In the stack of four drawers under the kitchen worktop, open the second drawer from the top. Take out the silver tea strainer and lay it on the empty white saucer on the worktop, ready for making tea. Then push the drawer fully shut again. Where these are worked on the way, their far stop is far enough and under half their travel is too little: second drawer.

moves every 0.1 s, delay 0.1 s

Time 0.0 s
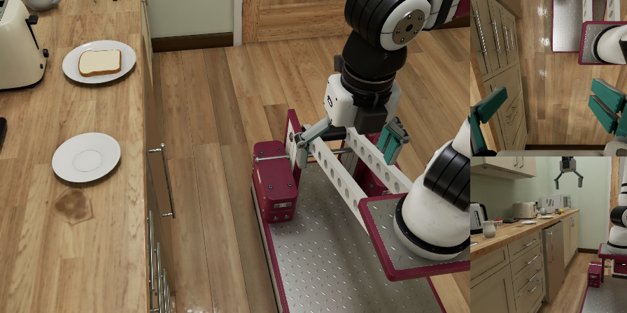C549 R541628360500600501599500516120e620572399

R500499501
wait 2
Re500495502
Re499491503
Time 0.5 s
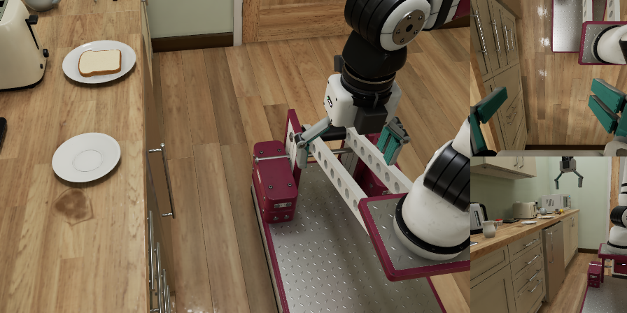C549 R541628360500600501599500516120e620572399

R500499501e499488504
Re498487504
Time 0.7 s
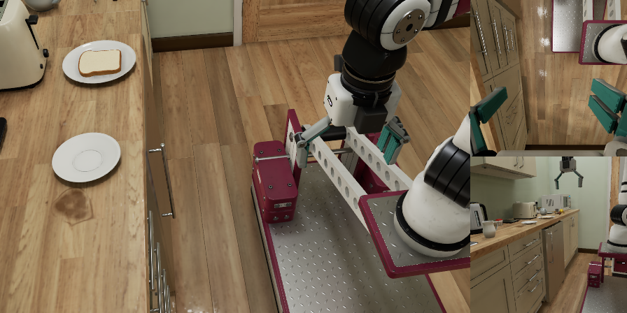C549 R541628360500600501599500515120e619570400

R500499500e498486505
Re497484506
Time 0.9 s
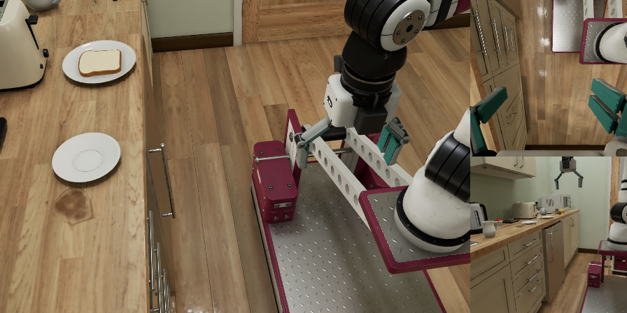C549 R541628360500600501599500516120e619567401

Re497482506
Re496481506
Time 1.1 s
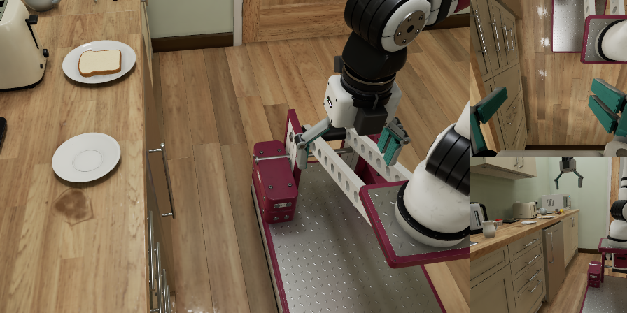C549 R541628360500600501599500515120e618564402

Re495480507
Re494479507
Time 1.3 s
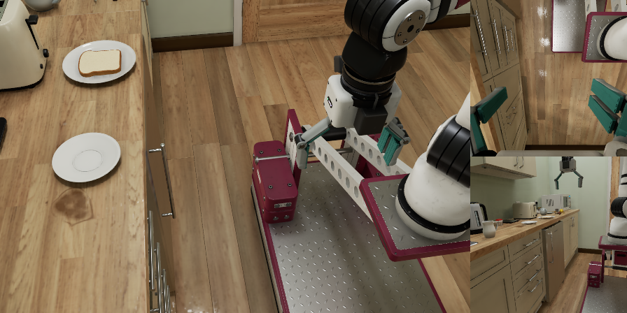C549 R541628360500600501599500516120e617560403

Re494479506
Re493479506
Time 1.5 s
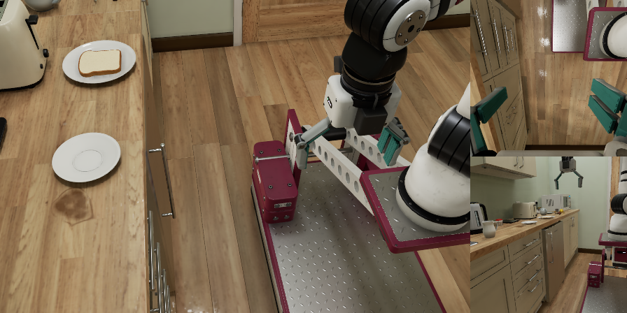C549 R541628360500600501599500515120e616555405

Re493479506
Re492479506
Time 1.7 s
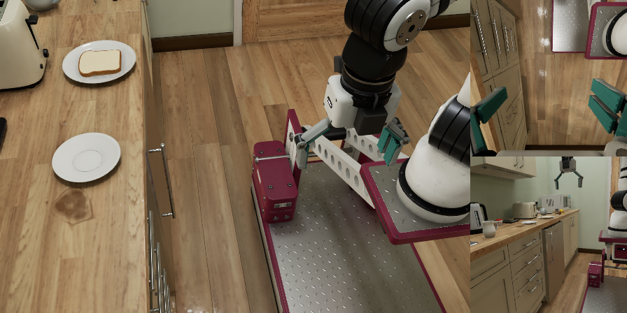C549 R541628360500600501599500515120e614551406

Re491479506
Re491479506
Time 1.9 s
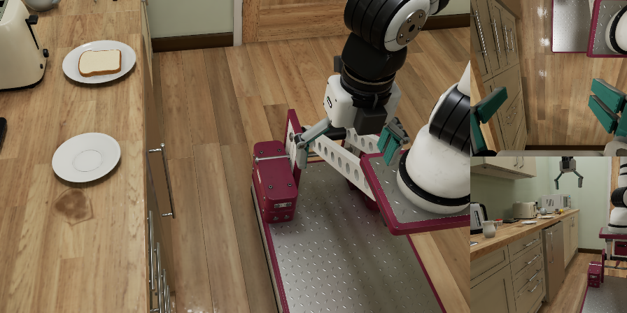C549 R541628360500600501599500515120e612546407

Re490479505
Re490480505
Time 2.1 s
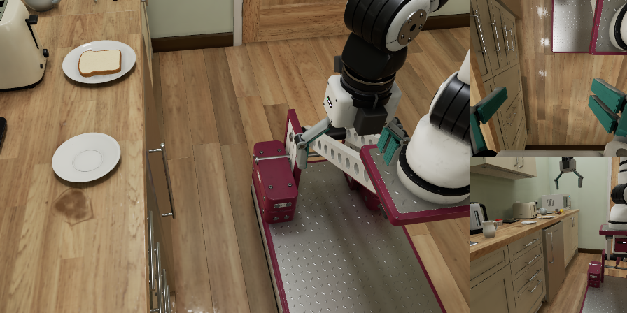C549 R541628360500600501599500516120e610541408

R500498501e489480505
Re490482504
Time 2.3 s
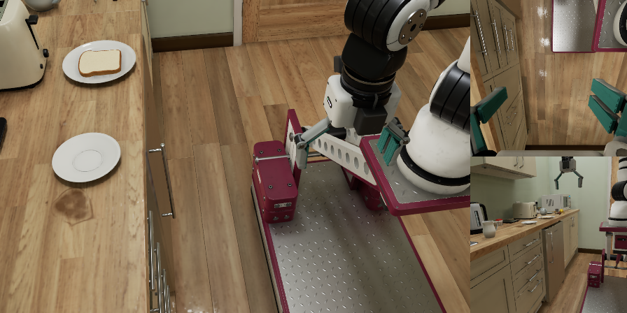C549 R541628360500600501599500515120e608537409

Re492486504
R500498501e494489503
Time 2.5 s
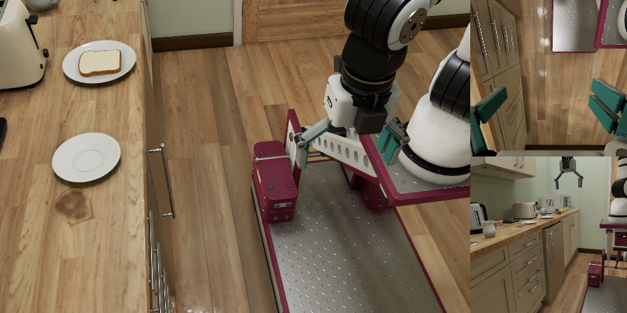C549 R541628360500600501599500515120e605533410

Re496492502
hold
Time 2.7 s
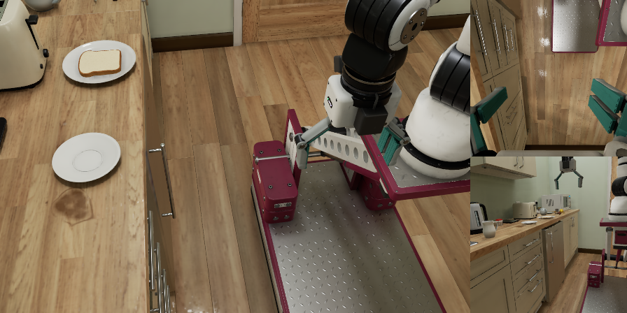C549 R541628360500600501599500516120e604531410

hold
hold
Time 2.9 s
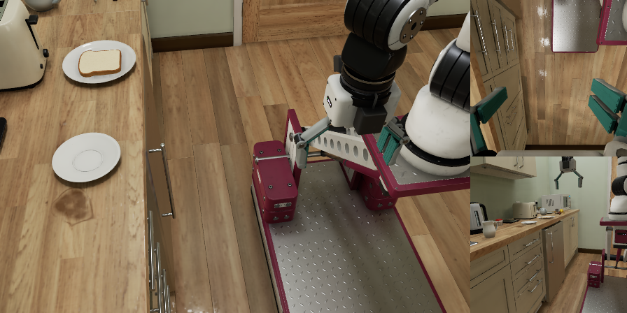C549 R541628360500600501599500516120e603530410

hold
hold
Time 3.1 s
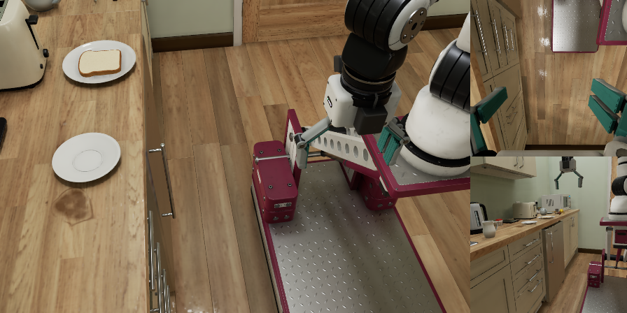C549 R541628360500600501599500516120e603530410

R496505501500500501497
R490514501501500503490
R482525501501501505500
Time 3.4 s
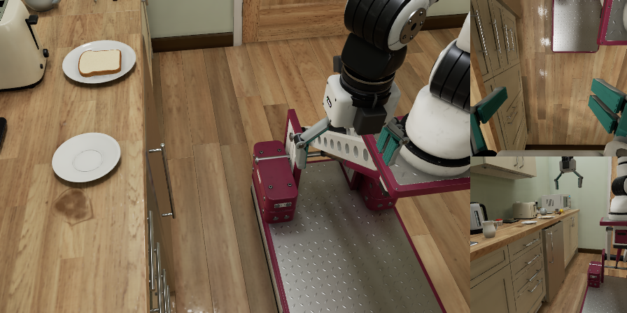C549 R540629360499600501599501516120e603530410

R476534501502501507490
R470543501503501508500
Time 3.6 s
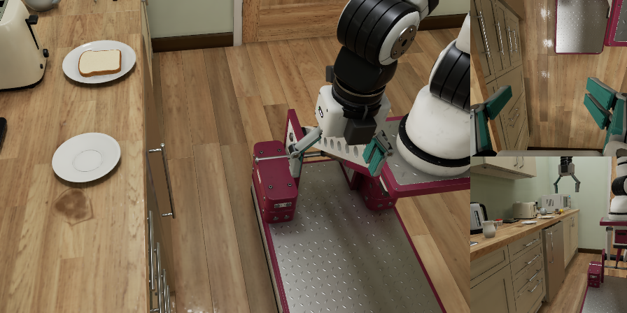C549 R537634360496600502599504515110e600530407

R466548501503501510489
R464552501502502511500
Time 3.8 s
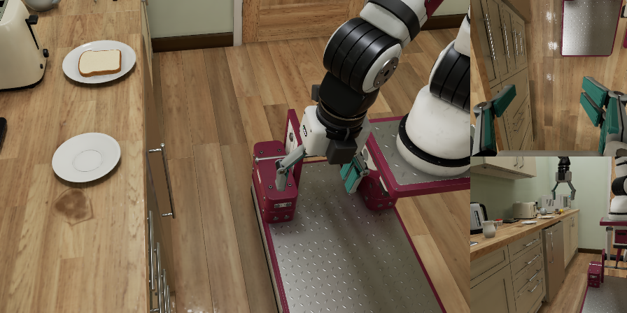C549 R530644360490599504599509514100e594531400

R463554500502502511490
R463553499503501511500
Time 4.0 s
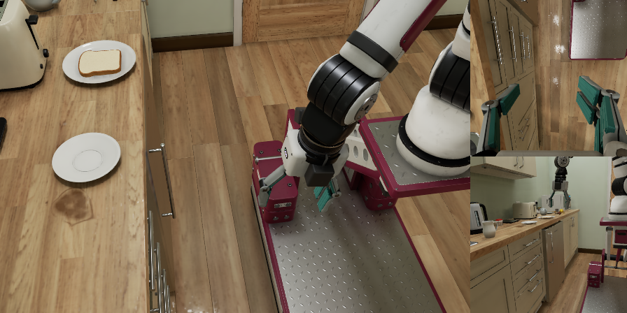C549 R522655360483598506598516513090e586534392

R463552499503501511490
R464552500503501511500
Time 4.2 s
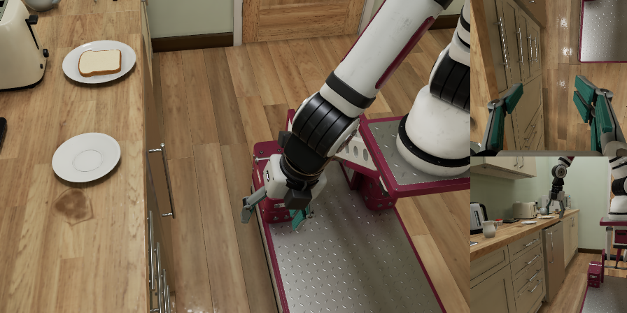C549 R514667359476597508597523513081e578540382

R464553501503501511490
R464553501502501511500
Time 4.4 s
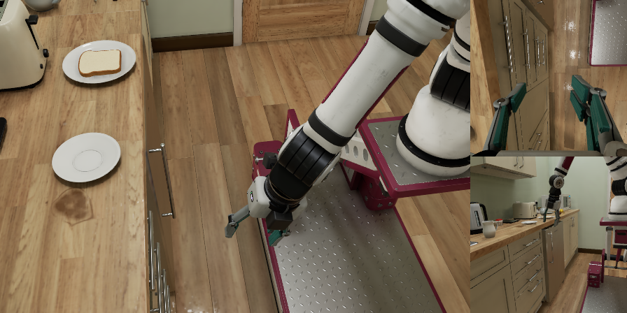C549 R507679359469595511595529512071e571548370

R464552502502501511492
R465551502503501511500
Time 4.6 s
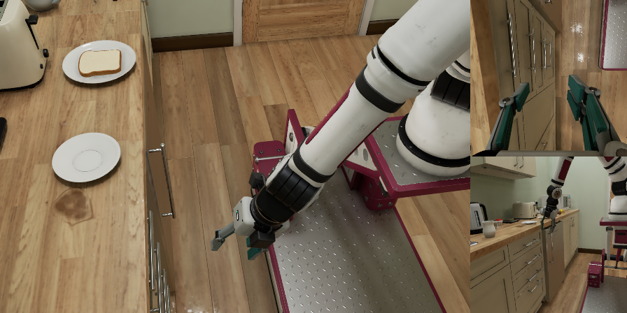C549 R499691359463592513593536512062e566559357

R466552501503501511493
R469550502502501510500
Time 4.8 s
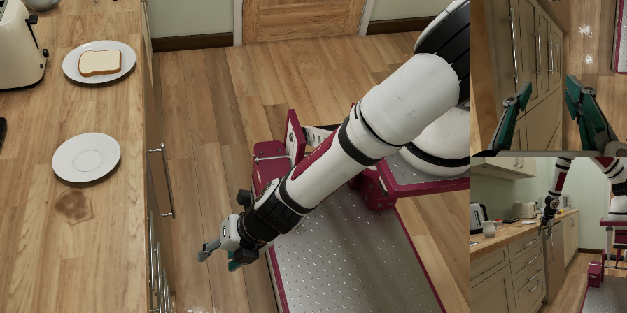C549 R491703359456589515590543512054e563573345

R470549504502501509494
R471548505502501509500
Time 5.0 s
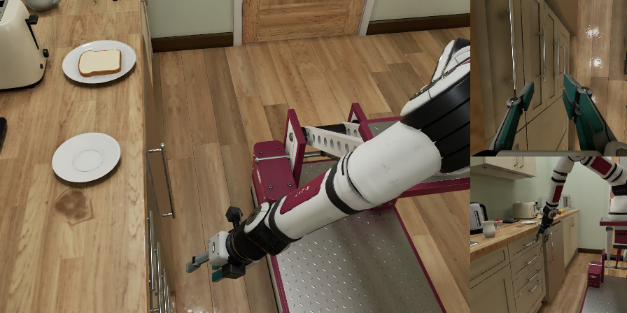C549 R484714359450585517587548512047e561589336

R472548505502501509496
R475544506502501508500
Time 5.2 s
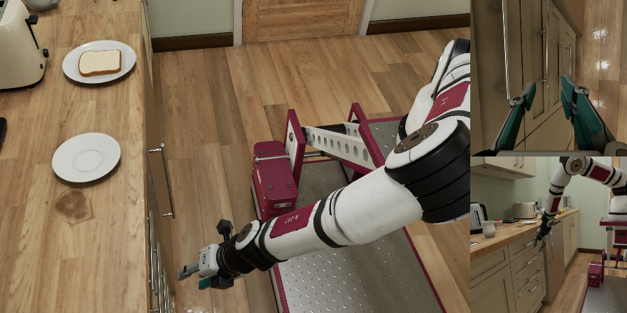C549 R478725360446582519584553512041e560604331

R479537506502500507500
R485528505501500505500
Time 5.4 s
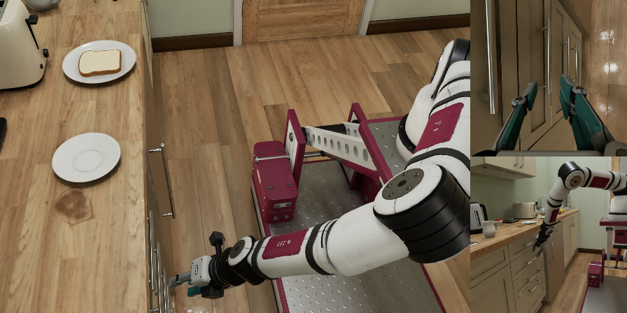C549 R472735361441578521581558512037e560619328

R491518504500500504500
R496507503
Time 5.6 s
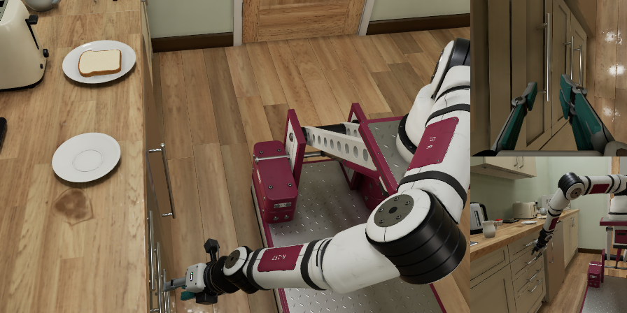C549 R468742362439576522579560512037e560630328

R500501501500500501500
hold
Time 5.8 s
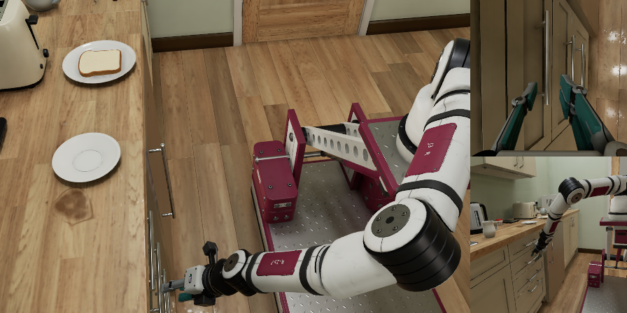C549 R467745363437575521578562512037e560633328

hold
R500498501
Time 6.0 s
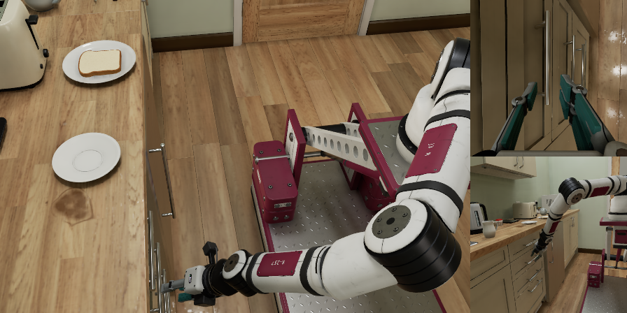C549 R467744363437575522578562512037e560634327

hold
R500497501
R500496501
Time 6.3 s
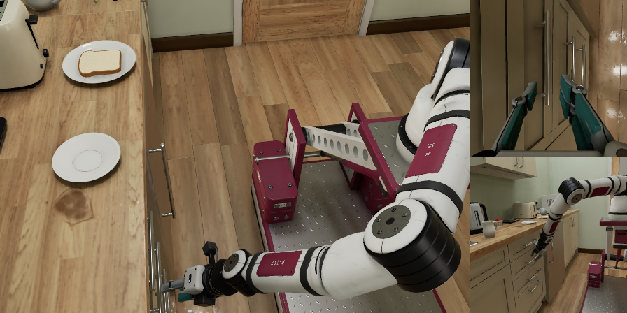C549 R467744363437575522578562512037e560634328

hold
R501498501
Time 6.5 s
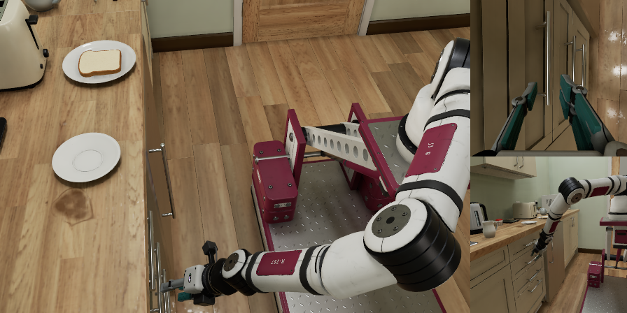C549 R467744363437575522578562512037e560633328

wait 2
R496503502500500500497
R491510504500500500504
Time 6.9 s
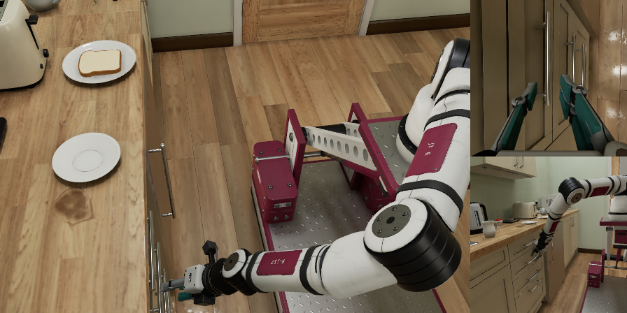C549 R467744363437575522578562512037e560633328

R486516506
R483519508
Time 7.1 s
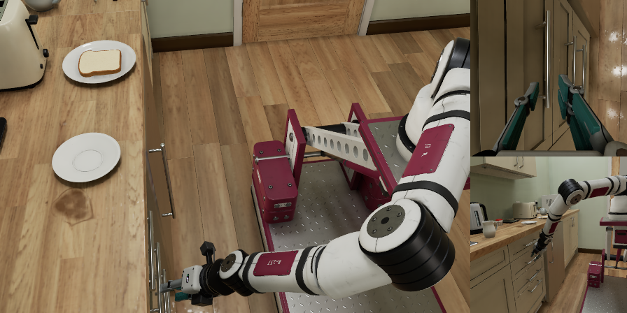C549 R465746364437575522578562512031e558636329

R483520508
R484518506
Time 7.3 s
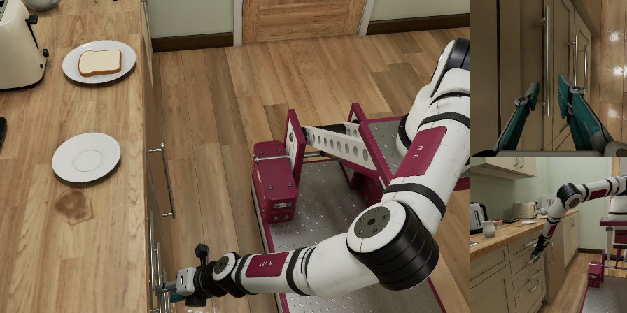C549 R461751365437575522578562512031e555640331

R488513505
R491509504
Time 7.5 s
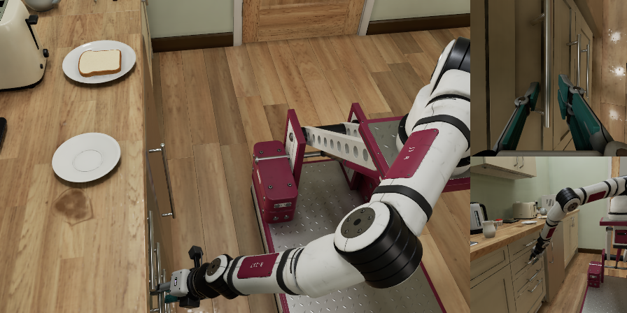C549 R458756366437575522578562512031e552644334

R496503503
R499500501
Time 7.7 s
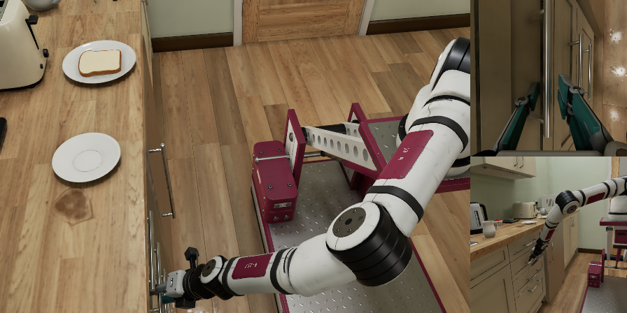C549 R456758367437575522578562512031e550647336

hold
R501498500500500500469
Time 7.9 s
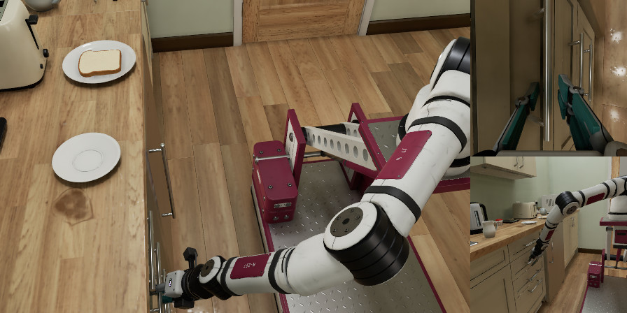C549 R455759367437575522578562512031e550648337

hold
hold
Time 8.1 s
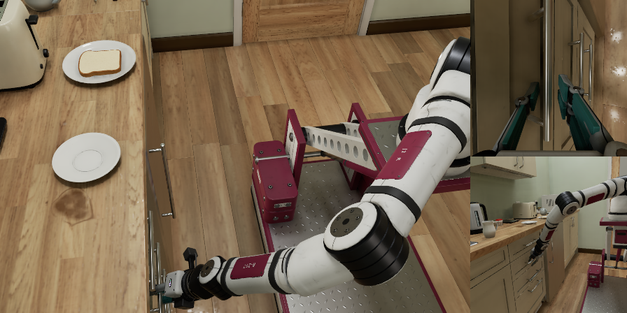C549 R455759367437575522578562512029e550648337

R500498501
hold
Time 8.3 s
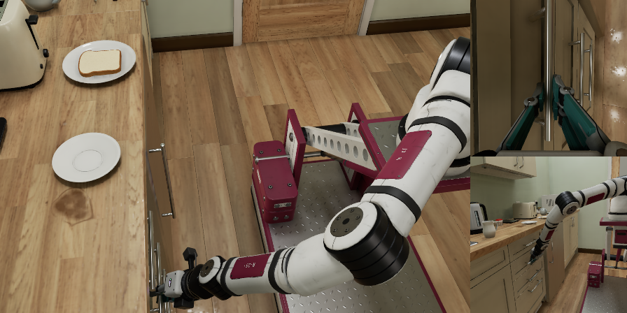C549 R455758367437575522578562512011e550647336

hold
R508498502
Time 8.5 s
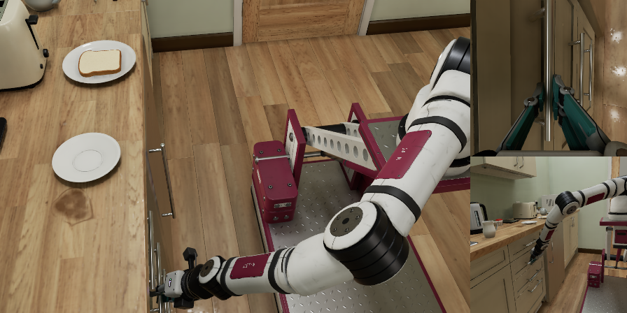C549 R455758367437575522578562512011e550647337

R518498503
R531498505
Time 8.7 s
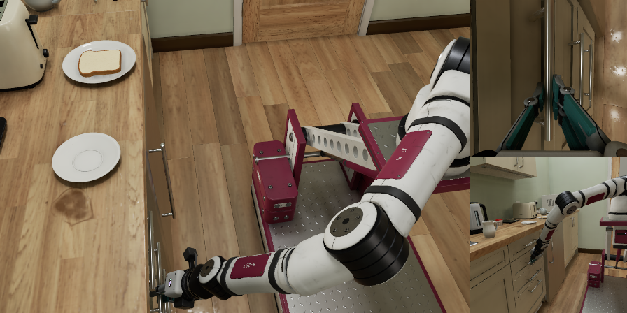C549 R456758367437575522578562512011e550647336

R541498507
R548498507e535501481
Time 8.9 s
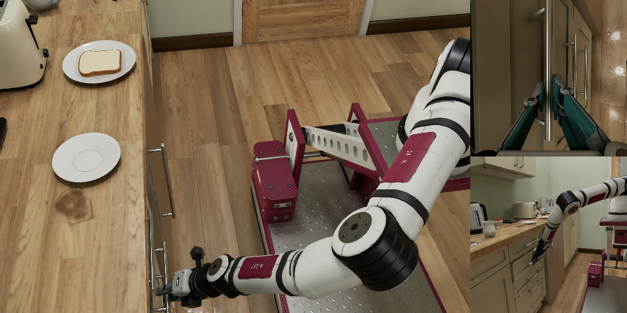C549 R461758368437575521578562512011e554647333

R552498508e538501482
R554498508
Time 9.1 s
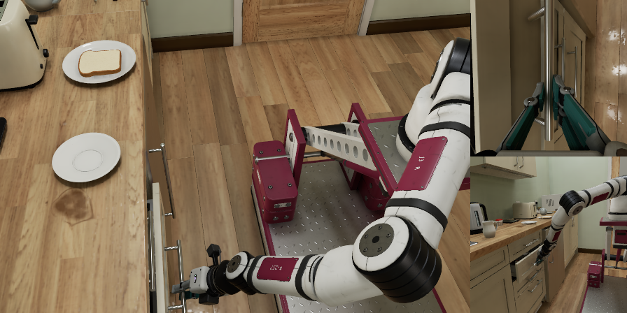C549 R471758370437575521578562512011e562647329

R555497508
R553498507
